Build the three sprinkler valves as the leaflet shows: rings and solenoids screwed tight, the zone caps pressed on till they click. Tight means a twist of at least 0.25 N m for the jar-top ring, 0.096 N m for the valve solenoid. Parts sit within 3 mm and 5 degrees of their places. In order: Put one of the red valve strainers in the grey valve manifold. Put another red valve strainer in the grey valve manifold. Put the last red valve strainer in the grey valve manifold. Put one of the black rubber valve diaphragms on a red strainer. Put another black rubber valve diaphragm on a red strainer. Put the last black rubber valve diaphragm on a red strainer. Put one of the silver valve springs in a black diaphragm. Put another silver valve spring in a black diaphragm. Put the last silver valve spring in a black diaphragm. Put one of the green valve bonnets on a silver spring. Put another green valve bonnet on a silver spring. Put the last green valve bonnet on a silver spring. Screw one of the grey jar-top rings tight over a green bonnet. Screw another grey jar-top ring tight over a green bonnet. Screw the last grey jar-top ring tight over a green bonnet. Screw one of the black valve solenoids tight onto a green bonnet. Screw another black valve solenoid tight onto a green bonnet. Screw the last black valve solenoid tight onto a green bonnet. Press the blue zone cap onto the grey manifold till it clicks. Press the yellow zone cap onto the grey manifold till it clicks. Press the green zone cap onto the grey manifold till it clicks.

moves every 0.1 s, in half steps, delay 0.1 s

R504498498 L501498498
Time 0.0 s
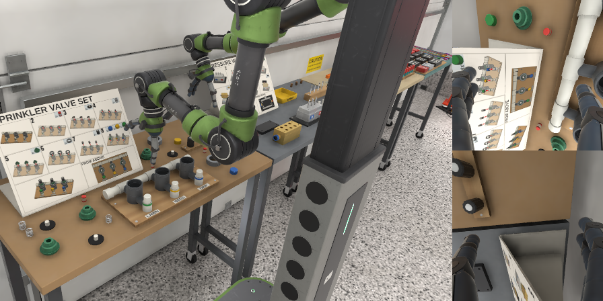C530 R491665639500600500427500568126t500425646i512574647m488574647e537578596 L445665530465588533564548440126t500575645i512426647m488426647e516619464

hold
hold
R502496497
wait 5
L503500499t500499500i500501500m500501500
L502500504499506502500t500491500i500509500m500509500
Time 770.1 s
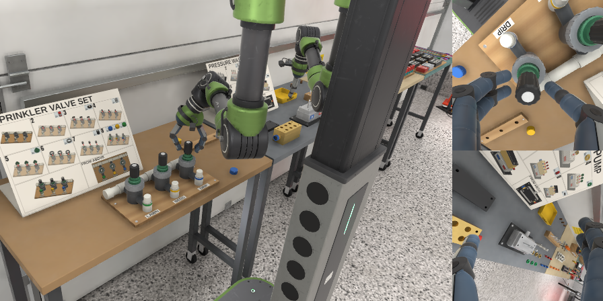C530 R582634644492571570492429570126t500425646i512574647m488574647e594610536 L484667535501600500402501481043t500531645i512471647m488471647e521609453

L499498497497416501500
L501498498497438501500
L501498498498464499500
hold
hold
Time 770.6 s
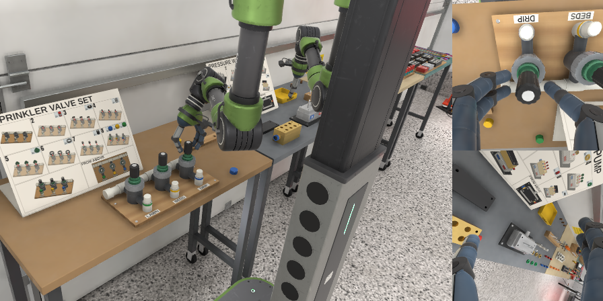C530 R582634644492571570492429571126t500425646i512574647m488574647e594610536 L484666535500600500423500436043t500531645i512470647m488470647e518610463

L502498497500498500500
hold
L501500498
hold
L499500497t500492500i500509500m500508500
L499500495t500488500i500512500m500512500
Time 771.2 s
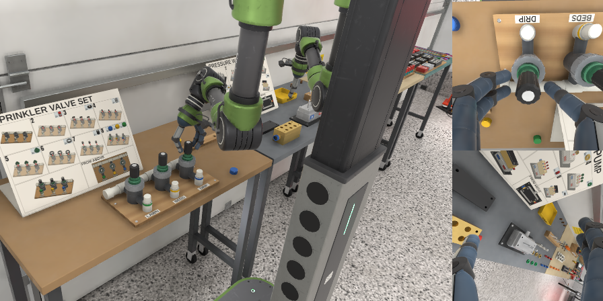C530 R582634644492571570492429571126t500425646i512574647m488574647e594610536 L484667535500600500424500435043t500530645i512471647m488470647e518610463

L500500493t500494500i500504500m500505500
Lt500496499i500504499m500503499
L500500496500506500500t500493497i500506498m500506498
L499500497500520500500t500491497i500508498m500508498
L501498498500540500500
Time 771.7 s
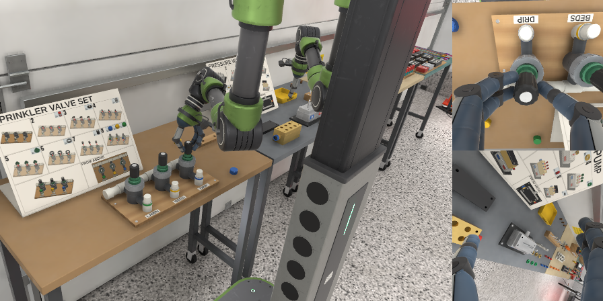C530 R582634644492571570492429570126t500425646i512574647m488574647e594610536 L483667535500600500423500436022t500520644i512480646m488480646e518610463

L502498497500560500500m500505499
L502498497500580500500
L500498496500596500500
L502498497500606500500
L502498497502612501500
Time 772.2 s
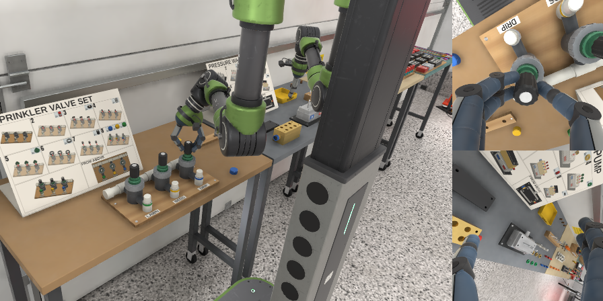C530 R582634644492571570492430571126t500425646i512574647m488574647e594610536 L483667535501600499402501480021t500519644i512481646m488481646e520610456

L502498497502616501500
L500498496502616501500
L500498496502610501500
L500498496502598501500
L500498496503582502500
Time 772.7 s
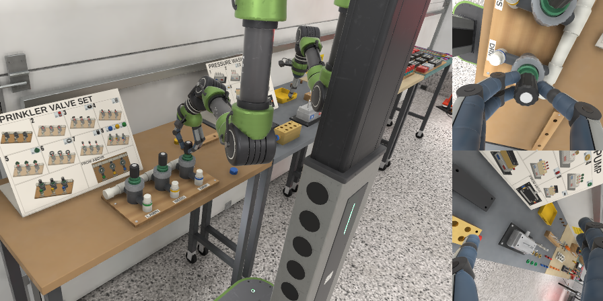C530 R582634644492571570492429571126t500425646i512574647m488574647e594610536 L483667535500600498417501556021t500520645i512483646m488481646e524608444

L500498496503564502500
L500498496502542501500
hold
L500498496501510498500
hold
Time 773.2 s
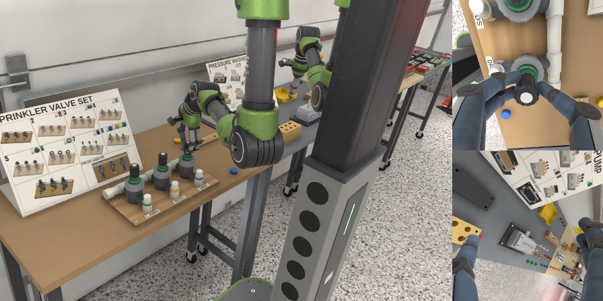C530 R582634644492571570492430571126t500425646i512574647m488574647e594610536 L483667535499600499442500581021t500520645i512483646m488481646e527607441

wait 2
Lt500494498i500502499m500504499
Lt500498500i500501500m500501500
Lt500501500i500499500m500499500
Lt500502500i500498500m500498500
Lt500503500i500496500m500497500
Lt500504500i500495500m500496500
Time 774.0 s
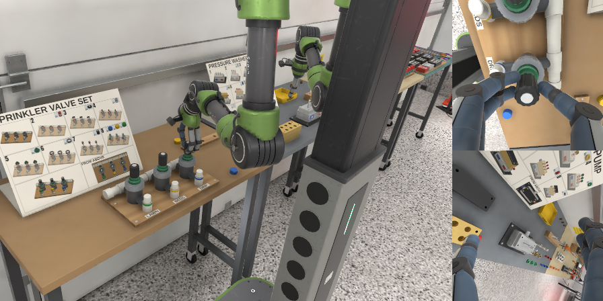C530 R582634644492571570492429570126t500425646i512574647m488574647e594610536 L483666535500600500443500582025t500522645i512481646m488480646e528607441

Lt500509500i500490500m500492500
Lt500507500m500493500
hold
Lm500497500
L501498498500498500500
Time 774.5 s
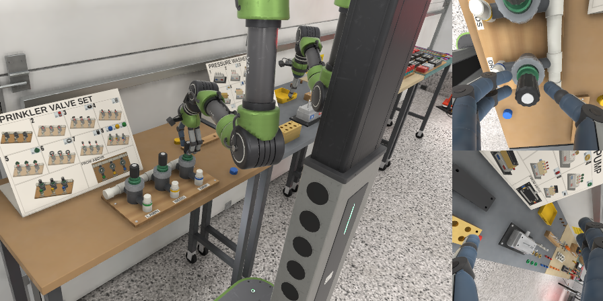C530 R582634644492571570492429570126t500425646i512574647m488574647e594610536 L483666534500600500443500582042t500531645i512471646m488471646e528607441

L501498498500484500500
L501500498500464500500
L503500499500434500500
L503500499500408500500
L500500500499384502500
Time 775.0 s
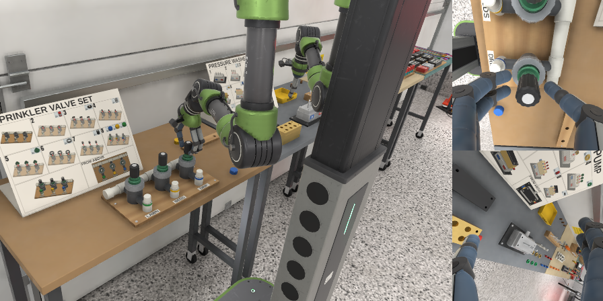C530 R582634644492571570492429570126t500425646i512574647m488574647e594610536 L484667534501600499425501566043t500531645i512471646m488470646e526607442

L499498502501370503500
L499498502501362503500
L499498502501360503500
L500498500499372502500
L498496499497390501500
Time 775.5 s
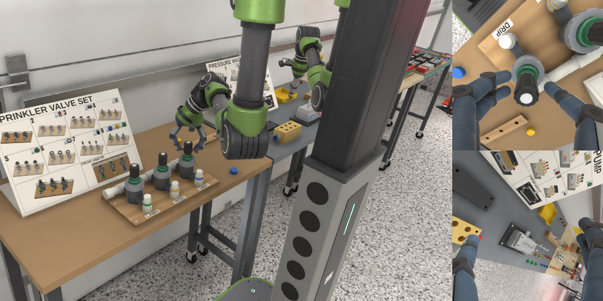C530 R582634644492571570492429570126t500425646i512574647m488574647e594610536 L483667535501600501402501481043t500531645i512471646m488470646e521609452

L501498498497414501500
L502498497497438501500
L502498497498462499500
hold
hold
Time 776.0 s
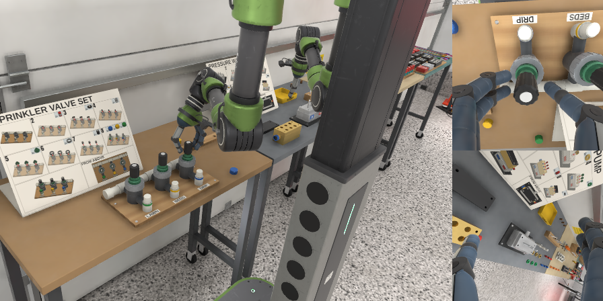C530 R582634644492571570492429571126t500425646i512574647m488574647e594610536 L483667535500600500423500436043t500531645i512471646m488470646e519610462

hold
hold
L501500498
hold
hold
L503502499
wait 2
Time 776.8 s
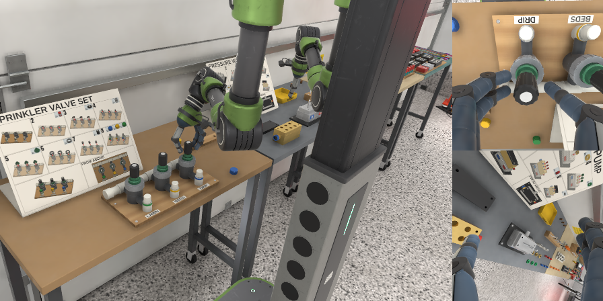C530 R582634644492571570492429571126t500425646i512574647m488574647e594610536 L484667535501600499425500434043t500531645i512471646m488470646e518610463

hold
Lt500496500i500503500m500504500
Lt500489500i500511500m500512500
L499500497t500489500
Lt500499500i500501500m500501500
Lt500496499i500503500m500503499
